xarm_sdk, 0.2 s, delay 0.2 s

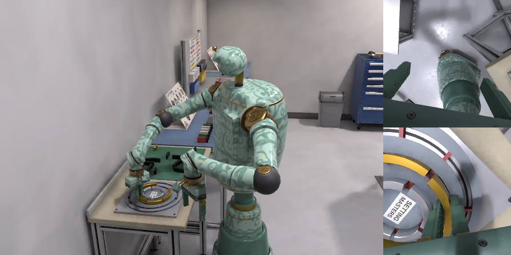R 510 -75 898, 1 0 -100, 88 47 1, 12. L 337 297 1023, 0 0 -100, 27 -96 0, 110. Base. Camera 634 1437 1804, -24 -91 -35, -96 26 -3
right.set_servo_cartesian([509.6, -74.6, 898.1, 179.5, 0.0, 118.1])
right.set_gripper_position(95)
left.set_servo_cartesian([336.9, 296.8, 1023.5, -179.9, -0.1, 15.7])
left.set_gripper_position(850)
base.move(0.0, 0.0, 0.0)

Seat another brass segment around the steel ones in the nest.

right.set_servo_cartesian([509.3, -74.7, 893.1, 180.2, 0.0, 117.6])
right.set_gripper_position(0)
left.set_servo_cartesian([336.6, 296.7, 1023.5, -179.9, -0.1, 15.7])
